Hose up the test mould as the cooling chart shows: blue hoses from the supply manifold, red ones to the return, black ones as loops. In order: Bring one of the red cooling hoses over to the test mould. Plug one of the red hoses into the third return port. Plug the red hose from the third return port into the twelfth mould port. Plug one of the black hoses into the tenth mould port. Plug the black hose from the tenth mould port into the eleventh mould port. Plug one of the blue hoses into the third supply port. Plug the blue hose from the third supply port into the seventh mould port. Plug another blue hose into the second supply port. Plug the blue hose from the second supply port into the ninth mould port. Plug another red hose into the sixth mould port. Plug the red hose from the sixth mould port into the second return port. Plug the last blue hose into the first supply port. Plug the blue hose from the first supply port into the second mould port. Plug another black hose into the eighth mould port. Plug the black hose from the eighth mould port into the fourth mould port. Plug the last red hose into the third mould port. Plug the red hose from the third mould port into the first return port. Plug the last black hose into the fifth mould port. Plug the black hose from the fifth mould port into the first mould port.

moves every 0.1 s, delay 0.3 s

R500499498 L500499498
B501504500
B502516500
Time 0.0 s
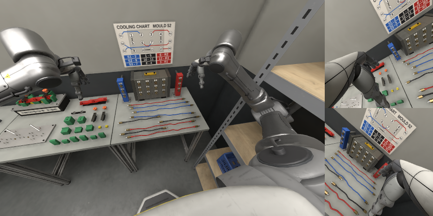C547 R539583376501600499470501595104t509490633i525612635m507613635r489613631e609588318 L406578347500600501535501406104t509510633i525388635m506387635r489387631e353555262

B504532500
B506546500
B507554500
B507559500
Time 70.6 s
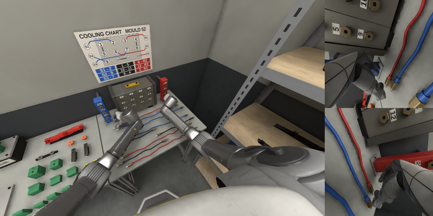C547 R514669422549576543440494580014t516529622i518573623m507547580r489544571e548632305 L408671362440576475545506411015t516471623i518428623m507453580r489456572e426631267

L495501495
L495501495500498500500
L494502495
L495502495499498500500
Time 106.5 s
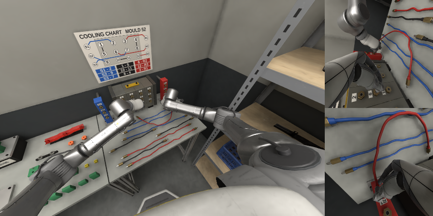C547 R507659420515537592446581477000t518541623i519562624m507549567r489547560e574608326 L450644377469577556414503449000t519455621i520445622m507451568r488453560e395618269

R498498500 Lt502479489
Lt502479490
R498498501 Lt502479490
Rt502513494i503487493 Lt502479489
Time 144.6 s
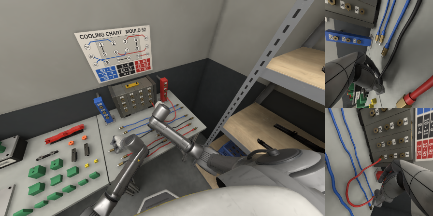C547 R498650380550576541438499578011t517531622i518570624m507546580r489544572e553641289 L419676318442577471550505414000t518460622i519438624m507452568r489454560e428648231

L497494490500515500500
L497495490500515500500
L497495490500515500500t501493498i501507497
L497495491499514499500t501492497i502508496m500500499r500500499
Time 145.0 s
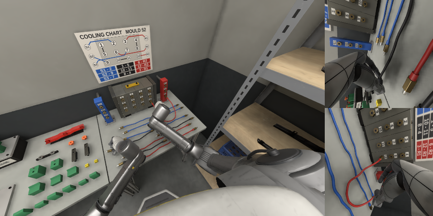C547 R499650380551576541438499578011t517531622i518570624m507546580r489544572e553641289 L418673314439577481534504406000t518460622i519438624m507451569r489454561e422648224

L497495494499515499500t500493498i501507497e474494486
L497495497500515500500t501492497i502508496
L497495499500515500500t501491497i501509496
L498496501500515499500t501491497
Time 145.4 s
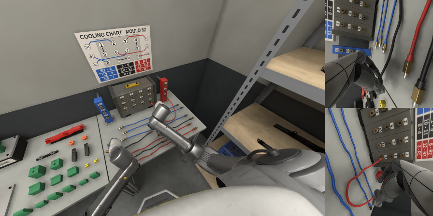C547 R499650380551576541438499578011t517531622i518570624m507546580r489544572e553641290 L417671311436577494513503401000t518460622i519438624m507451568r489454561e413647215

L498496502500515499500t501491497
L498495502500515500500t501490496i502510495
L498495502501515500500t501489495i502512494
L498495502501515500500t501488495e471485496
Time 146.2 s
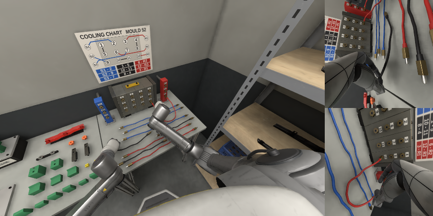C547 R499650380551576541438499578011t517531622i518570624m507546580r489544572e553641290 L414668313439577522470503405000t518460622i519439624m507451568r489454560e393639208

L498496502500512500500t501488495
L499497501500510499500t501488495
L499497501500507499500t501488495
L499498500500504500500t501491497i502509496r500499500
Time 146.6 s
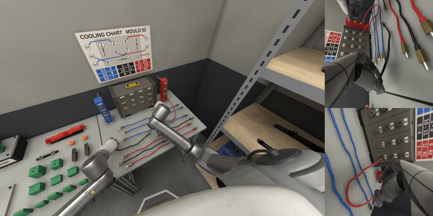C547 R499650380551576541438499578011t517531622i518570624m507546580r489544572e553641290 L413666315445577533451503413000t518460622i519439624m507451568r489454560e382632207

Lt500494498i501506497
Lm500500501
Lr500501501
hold
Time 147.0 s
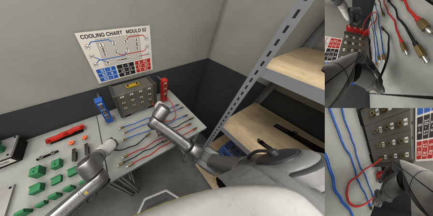C547 R499650380551576541438499578011t517531622i518570624m507546580r489544572e553641290 L413666316449577537444503417000t518460623i519439624m507451568r489453560e377628206

R497501495 Lm500500501
R492503489500499500500
R485507481500498500500e501502496
R479509475500497501500e504501498
R477511472501497501500
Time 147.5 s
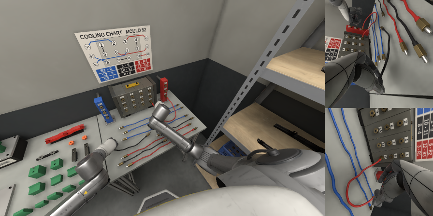C547 R498651380551576541438499578011t517531622i518570624m507546580r489544572e553642289 L413666316449577537444503417000t518460623i519438624m507451569r489454561e376628206

R477511471500497501500e497503492
R477511470500497500500e500500499 L501499500
R477511471500497500500
R477511472500497501500e498500500
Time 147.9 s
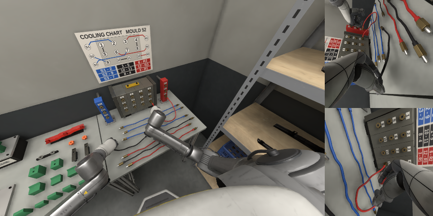C547 R490654371549576544435498576011t517531622i518570624m507546580r489544572e553643287 L413666316449577537444503417000t518460623i519438624m507452569r489454561e376628206

R477511471500497501500e498499502
R478511471500497501500e496500501
R477511472500497501500e495499504
R478512474500497501500e494499504
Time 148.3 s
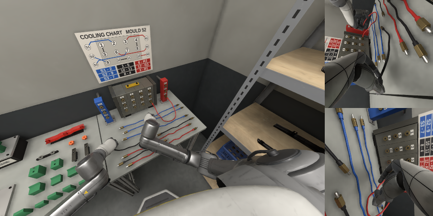C547 R480659359546576546432498573011t517531622i518570624m507546580r489544572e552643285 L413666316449577537444503417000t518460623i519438624m507452569r489454561e377628206

R481514477500497500500
R485517482
R490518487499499501500
R495516492499499501500
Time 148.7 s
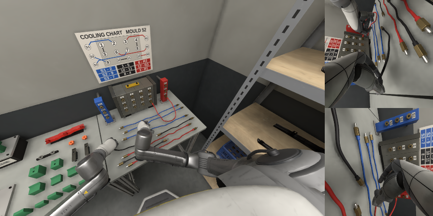C547 R471664348544576549429496570011t517531622i518570624m507546580r489544572e551643286 L413666316449577537444503417000t518460623i519438624m507452569r489454561e377628207

R498513496
R500508498
R501503499
hold
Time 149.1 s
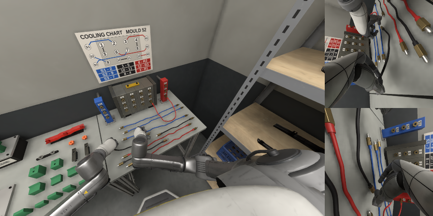C547 R466671342543576549427497569011t517531622i518570624m507546580r489544572e548644283 L413666316449577537444503417000t518460623i519438624m507452569r489454561e377628207

hold
hold
hold
hold
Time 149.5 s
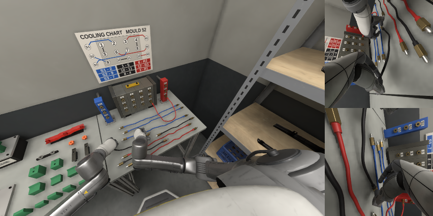C547 R465673342543576549427497568011t517531622i518570624m507546580r489544572e548644282 L413666316449577537444503417000t518460623i519438624m507452569r489454561e377628207

R502500500
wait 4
R501501500
R501504500
R501505499
R501505498
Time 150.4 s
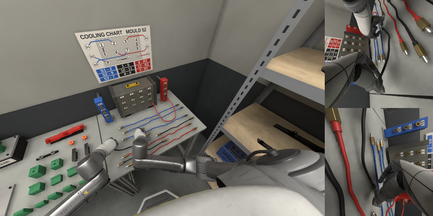C547 R465674342543576549427497568011t517531622i518570624m507546580r489544572e549644282 L413666316449577537444503417000t518460623i519438624m507452569r489454561e377628207

R501504498
R501504499
R501503500
R501502499
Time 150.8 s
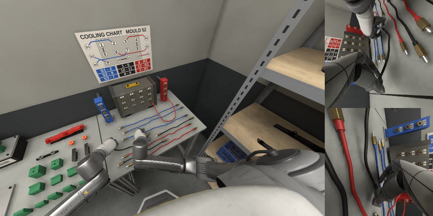C547 R465676342543576549427497568011t517531622i518570624m507546580r489544572e549645282 L413666316449577537444503417000t518460623i519438624m507452569r489454561e377628207

R501502499
R501502499
R502502499
R501499499
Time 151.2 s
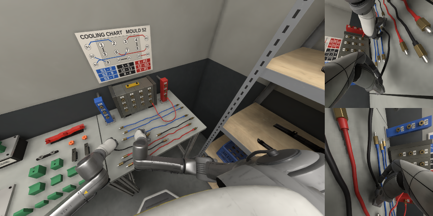C547 R465677342543576549427497568011t517531622i518570624m507546580r489544572e549645281 L413666316449577537444503417000t518460623i519438624m507452569r489454561e377628207

hold
R501499500
hold
hold
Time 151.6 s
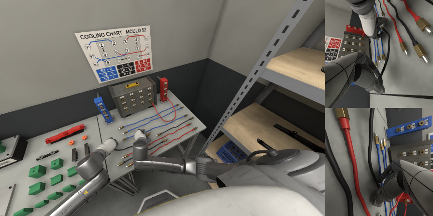C547 R465678342542576549427497568011t517532622i518570624m507546580r489544572e549645281 L413666316449577537444503417000t518460623i519438624m507452569r489454561e377628207

hold
Rt500503500i500497500
Rt501505500i501495500
hold
Rt501505500i501495500
Rt501505500i501495500
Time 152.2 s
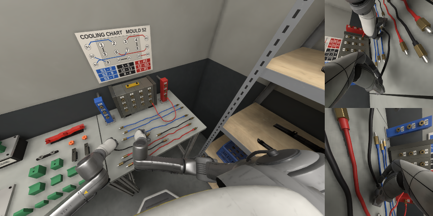C547 R465677342543576549427497568009t517533622i518569624m507546580r489544572e549645281 L413666316449577537444503417000t518460623i519438624m507452569r489454561e377628207

Rt501505500i500495500
Rt501505500i500495500
Rt500502499i500497499
Rt500506497i501494496m500501498r500500497
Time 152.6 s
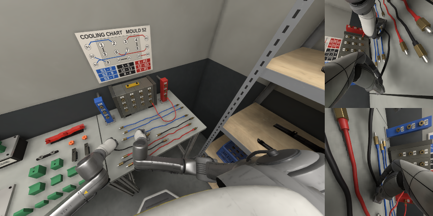C547 R465677342542576549427497568000t518539622i519564624m507546580r489544572e549645281 L413666316449577537444503417000t518460623i519438624m507452569r489454561e377628207

Rt501510496i502490494m500500496
Rt501509497i502491496r500500497
Rt500506498i501494498m500500497r500500497
Rt500507498i501493497m500500497r500500497
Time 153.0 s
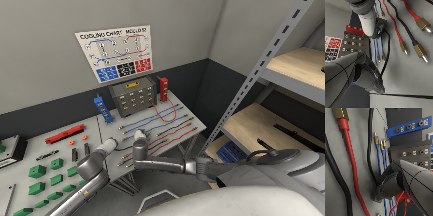C547 R465677342542576549427497568000t518540622i519562623m507547579r489544570e549645281 L413666316449577537444503417000t518460623i519438624m507452569r489454561e377628207

R501497500500499500500t501509497i501492496m500500497r500500497
R501490501500498499500t501505498i501495498m500500497r500501497
R501484504500496499500m500500497r500501497 L502498502
R501481507499492498500t500505498m500500497r500501497 L503497506
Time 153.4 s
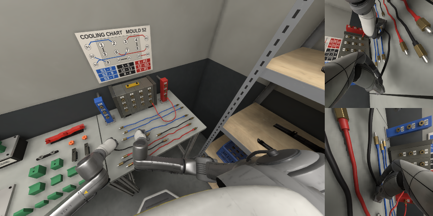C547 R465677342542576549427497568000t518540622i519562624m507547574r489544566e549645281 L413666316449577537444503417000t518460623i519438624m507452569r489454561e377628207

R500481509498489497500m500501497r500501498 L504496511
R500483512498488496500r500501499 L504496515
R500486513498487496500t501506498i501494497r500501499 L504495518
R500486514498486496500t501507498i501493497m500501499 L504494519
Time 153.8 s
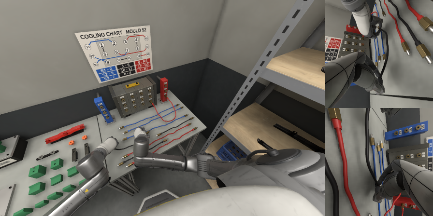C547 R465671344540576552421499562000t518540622i519562624m507547571r489545562e550644284 L413665318449577537444503417000t518460623i519438624m507452569r489454561e377628208

R500487513497485496500t501508497i501492496r500501499 L504493520
R501487513497486496500t501509497i502491496 L505494519
R501489514498486496500t501510496i502490495m500500499 L505495519501501501500
R501489515498486496500t501511496 L506495519
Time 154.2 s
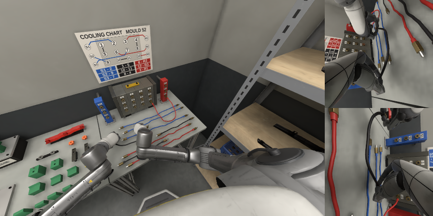C547 R464666349535575557411506546000t518540622i519562624m507548569r489546561e554640292 L414664325448577537444503417000t518460623i519438624m507452569r489454561e378629215

R501491516499485495500t501511496e512480528 L506497519500501500500
R502493517499485496500t501511496 L506497520500501500500
R502495519499486496500 L506498520
R502496519499486496500 L506499519501502500500
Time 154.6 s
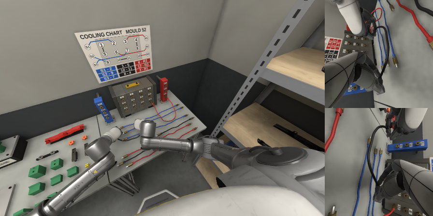C547 R464662355527575561405514527000t518540622i519562623m507549568r489547561e558634302 L416662334448577538443503418000t518460623i519438624m507452569r489454561e379629223

R502496519500485496500 L506500518
R503496520500485496500 L506500518500502500500
R503496520500486496500 L507500518500502500500
R503496521500486496500 L507501519500502500500
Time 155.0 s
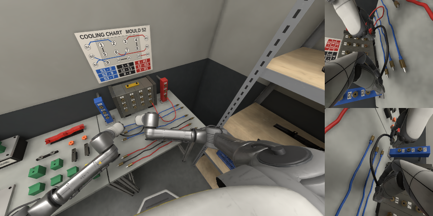C547 R464660363519573565402520506000t518540622i519562623m507549568r489547561e563626312 L418662342449576539442503419000t518460623i519438624m507452569r489454561e381629231

R502496521500485496500 L508501519
R501496522500485496500 L508500518500502500500
R501498523500485497500 L507500517
R500500525500485497500 L507500518501502499500i501507497
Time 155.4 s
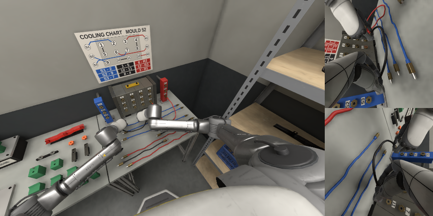C547 R465659372510572569405527486000t518540622i519562623m507549568r489547561e567617321 L420663350450577540440502420000t518460623i519438624m507452569r489454561e383629238

R500501526500486497500 L506500518501502499500i501506497
R499501525500488498500 L506500515
R499501520500490499500 L505500511500502500500
R499501514500493499500 L504499508
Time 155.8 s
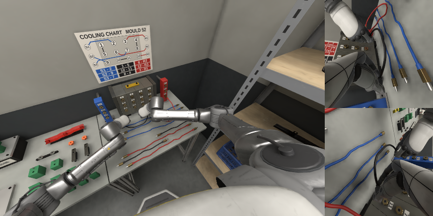C547 R464659382499571570411532467000t518541622i519562623m507549568r489547561e568606329 L423663358451577541438503421000t518460623i519438624m507452569r489454561e386628245

R499500508500496500500 L503499505
R500499503500498500500t501509497i502491496r500500499
Rt500506498i501494498
Rt500505498i500495498
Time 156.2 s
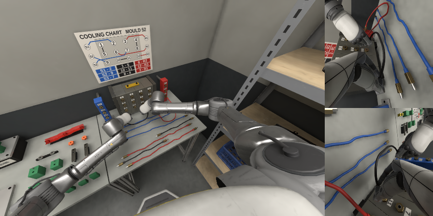C547 R464660390492571570417534456000t518541622i519562623m507549568r489547561e566598334 L425664363452577542437503423000t518460623i519438624m507452569r489454561e388627249

Rt500505498i500495498m500500501r500500501
R500499499
hold
R499499498 L499499499
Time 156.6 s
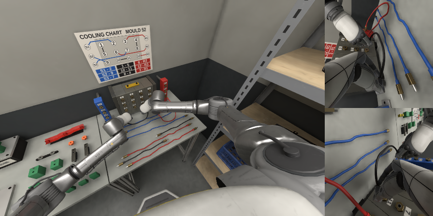C547 R464660391491571570417533455000t518540622i519562624m507549568r489547560e565597335 L425664363452577542437503423000t518460623i519438624m507452569r489454561e389627250

hold
hold
hold
R500499499500500502500 L499500499500501500500
R500498499501499505500 L496500500500502500500
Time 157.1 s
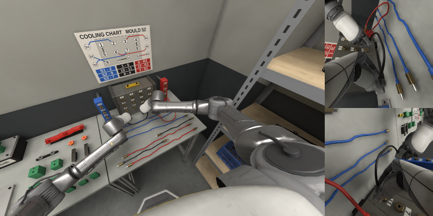C547 R463660390491571570417533455000t518540622i519562624m507549569r489547561e565597335 L425664363452577542437503423000t518460623i519438624m507452569r489454561e388627250

R500498499501498508500 L494501500500504500500
R500499499501498511500 L493501500501505500500
R500499499501498512500 L491502500501506500500
R501499499501498511500i501494497m500500501r500499501 L491503501500505500500
